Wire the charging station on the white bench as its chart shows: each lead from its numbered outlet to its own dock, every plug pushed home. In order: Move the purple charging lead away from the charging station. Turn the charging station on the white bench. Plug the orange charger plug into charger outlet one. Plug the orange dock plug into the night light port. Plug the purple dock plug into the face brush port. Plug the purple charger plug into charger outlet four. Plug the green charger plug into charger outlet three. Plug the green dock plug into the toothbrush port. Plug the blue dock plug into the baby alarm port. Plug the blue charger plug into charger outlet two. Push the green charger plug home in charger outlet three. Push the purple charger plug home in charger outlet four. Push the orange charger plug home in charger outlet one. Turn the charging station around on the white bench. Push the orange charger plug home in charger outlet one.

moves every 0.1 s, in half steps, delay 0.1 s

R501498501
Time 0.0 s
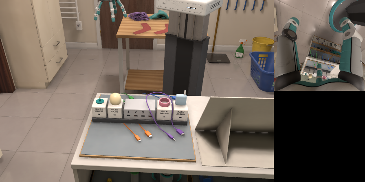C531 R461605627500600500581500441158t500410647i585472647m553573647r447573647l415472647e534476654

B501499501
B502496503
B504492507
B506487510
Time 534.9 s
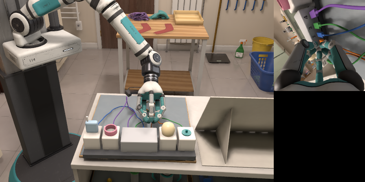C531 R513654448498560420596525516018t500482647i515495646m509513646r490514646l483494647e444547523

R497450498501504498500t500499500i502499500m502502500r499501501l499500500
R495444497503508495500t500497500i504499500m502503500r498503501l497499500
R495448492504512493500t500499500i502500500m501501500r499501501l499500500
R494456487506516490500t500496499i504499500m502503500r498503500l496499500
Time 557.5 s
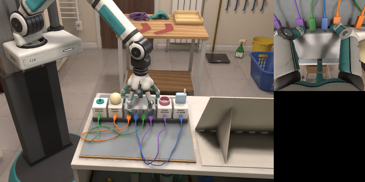C531 R504658479499600500448499585101t500430646i562471648m545559647r483526648l430481647e431533518

R496486500
R496488500
R497490498
R497490498
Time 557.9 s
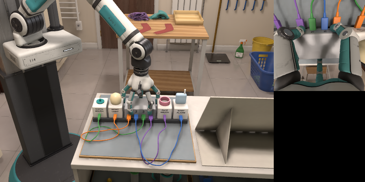C531 R504659479499600500448500585101t500430646i562472648m545559647r483526648l430481647e432534518

hold
hold
hold
R497510498501500498500t500519500i477511499m481476500r516477487l529507500
R496512500t500499500i500500501m500500501r500499500l500500501
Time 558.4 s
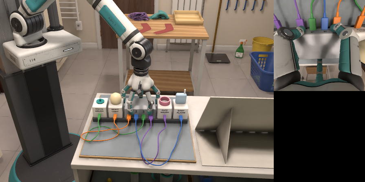C531 R504659479499600499448500585101t500431646i562472648m545559647r483526648l430482647e432534518

Ri501499500m500499500r500499500l500499500
R496506500t500499500m500499500r500499500l500499500
R493504500t500499500i501500500m500499500r500499499l500498500
R493498500503500499500t500499500l499498500
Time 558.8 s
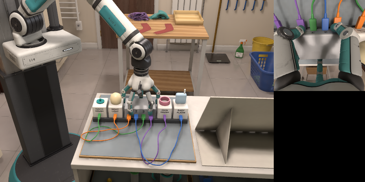C531 R504659479500600499448501585106t500429646i564471648m547563646r481529648l428483647e432534518

R493496500t500495500i505499501m502502501r497502499l496496500
R492494502t500494500i512500500m504506501r493507498l491493500
R492496502t500493500i516501499m506510500r488513497l487490498
R492500502t500493500i516501498r487516498l485489497
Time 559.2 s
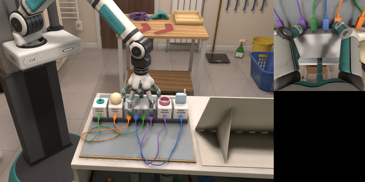C531 R504658479500600499448501585117t500424646i571471649m551567647r477533647l421479647e432534518

Rt500492501m501504500r487517500l489490497
R495500501t500493501r488517501l493492498
Rt500494501i503501499r488516500l498495499
R497498501t500494500r490514500l502497501
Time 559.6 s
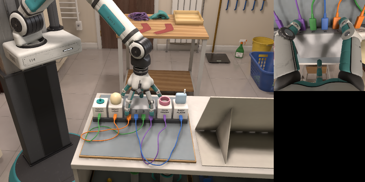C531 R504658479500600500448500585144t500415647i584471647m553573647r462553647l407469644e432533518

Rt500496500r491512500l504498502
Rr492510500l505499502
Rr493509500l507500502
Rl508501502
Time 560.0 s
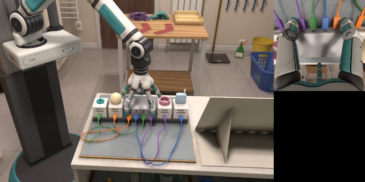C531 R504658480500600500447500585158t500410647i586472646m553573647r450568647l408469645e432533518

R496498500r498503500l508501501
R496494502500498500500l507501501
R498490503500496500500
R498484503l503501501
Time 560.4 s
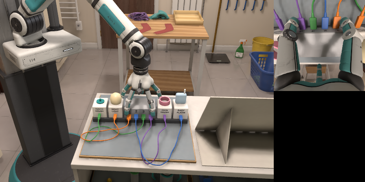C531 R504657480500600500446500584158t500410647i586472646m553573647r447573647l416471646e431533518

R496474502500498500500l499501501
R496460502l497501500
R497448501
R497434498
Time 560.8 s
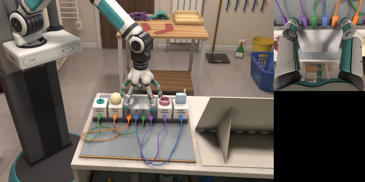C531 R504651480500600500445500584158t500410647i586472646m553573647r447573647l415472647e430531519

R495424497
R496424495
R498430492
R497442486
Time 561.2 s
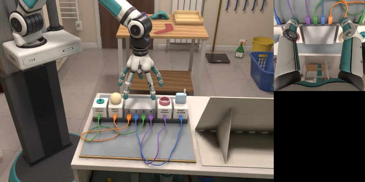C531 R503636479500600500445500584158t500410647i586472646m553573647r447573647l415472646e424525522

R496454484
R497474489
hold
hold
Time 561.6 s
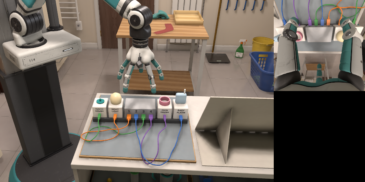C531 R503628477500600500445500584158t500410647i586472646m553573647r447573647l415472646e422523522

hold
R497498498502502501500t500501500i499500501m500499500l501501501
R495500497504506500500t500506502i491503503m495493503r505493503l509503503
R492504493507510500500t500501500i498500500m499499500r501499500l502501500
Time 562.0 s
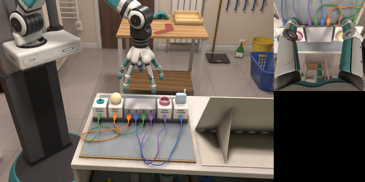C531 R503628477499600501446499584158t500410647i585472647m553572647r447572647l415472647e422523522

R490508489507514500500t500503499i497501499m498497499r502497499l503501499
R489510487510518499500i499500498r501499498l501500498
R490512489513520501500t500504499i496501499m498498499r502497499l504501499
R491512488513520501500t500506500i496501500m497496500r503496500l504501500
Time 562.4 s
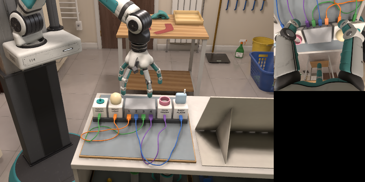C531 R502630475500600508456493590153t500414647i580474647m550568647r451568647l420474647e423525519

R489514487513520501500t500509500i494502500m497496500r504495500l505502500
R489512487514522499500t500510500i493503500m496494500r505493500l507503500
R489512487514522499500t500509500i490503500m495493500r506492500l510503500
R487512487513520501500t500507500i490503500m494492500r506491500l511503500
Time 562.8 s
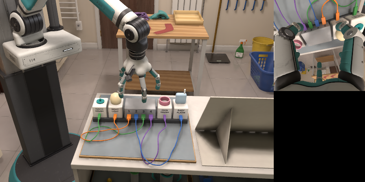C531 R501634472502598518471483594136t500425647i573477647m546563647r455561647l427476647e424528514

R488512486513520501500t500505500i490503500m494491500r503496500l510503500
R488514486513520501500t500505500i490503500m494491500r503496500l505502500
R488514486514520499500t500506500i495502500m494492500r504495500l505502500
R488514488516520500500t500507500i495502500m494492500r506492500l505502500
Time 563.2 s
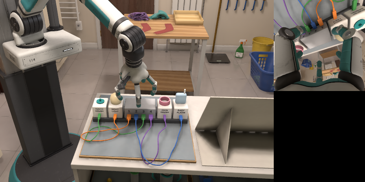C531 R498637469504596528486473595118t500432647i561480647m538552647r460555647l437480647e424531509

R489514487515520502500t500508500i494502500m497497500r507491500l506502500
R491514488513520501500t500508500i491503500m497497500r507491500l508503500
R488514488514520499500t500507500i490503500m497496500r506492500l509503500
R488512488516520500500t500507500i489503500m495493500r506492500l511503500
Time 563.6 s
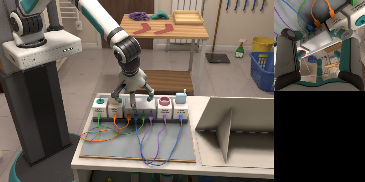C531 R497640467509592537501462593099t500442647i554483647m534547647r468545647l445482647e424535504

R488514488516518500500t500508500i495502500m494491500r503496500l511503500
R489516487516518500500t500509500i495502500m493490500r503496500l511504500
R488516486516520500500t500510500i494502500m493491500r503495500l505502500
R488514486516520500500t500511500i491503500m496494500r505493500l505502500
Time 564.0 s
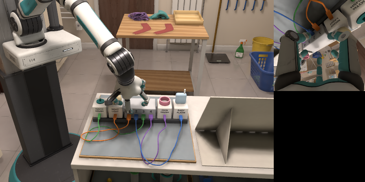C531 R495644464514587547514451586079t500451647i546485647m527538647r472539647l457486647e423539499

R488514486516518500500t500512500i490503500m497495500r506491500l506502500
R488514486516518500500t500511500i489503500m497495500r507490500l509503500
R489516487516518500500t500505500i490503500m496494500r506491500l510503500
R489514487516518500500t500505500i490503500m494493500r506492500l511504500
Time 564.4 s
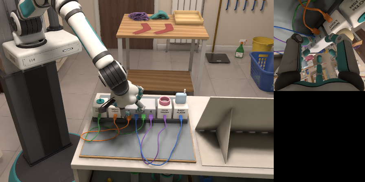C531 R493647461521581555526442577057t500465647i535489647m523531647r479529647l464488647e422544494

R488514488516518500500t500507500i495502500r503496500l505502500
R487514487516518500500t500510500i495502500m495494500r503496500l505502500
R486514489516518500500t500506500i494502500m496494500r504495500l506502500
R488516488516516500500t500506500i494502500m495493500r506493500l509503500
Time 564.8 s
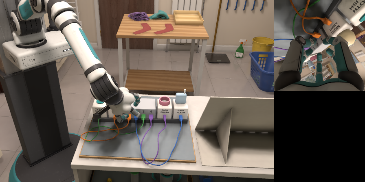C531 R492651459528574561536433565041t500473647i527491647m517524647r483523647l472491647e421549489

R491518492514514499500t500506500i495502500r503495500l511503500
R491520495512512500500i494502500m496494500r503495500l506502500
R492518498507508500500t500506499i494502499m496494499r503495499l505501499
R496514500t500504498i494502497m496494497r504495497l506502497
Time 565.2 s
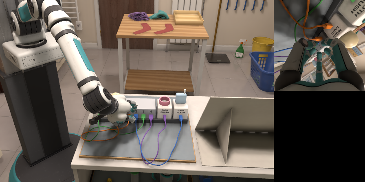C531 R490655457534568565542427554026t500480647i521493647m513518647r487517647l481494647e419554485

R497510501t500510495i487504493m491488492r509489493l515505492
R499504502500500500500t500500501i499500500m499499500r501500500l501500500
Rt500501500i498500500m499498500r501499500l501500500
Rt500505497i493503496m495493496r504493496l507502496
